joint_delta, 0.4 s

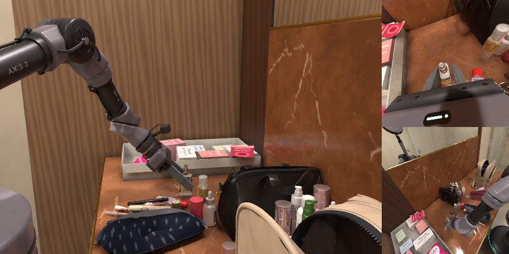R joints -57 65 79 -86 48 -68, 509 430 39, 69 -10 -71, -14 -99 0, 37. Torso joints 120. Camera 325 -524 443, 19 95 -23, 98 -20 0

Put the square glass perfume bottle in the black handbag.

R572477409929478062500
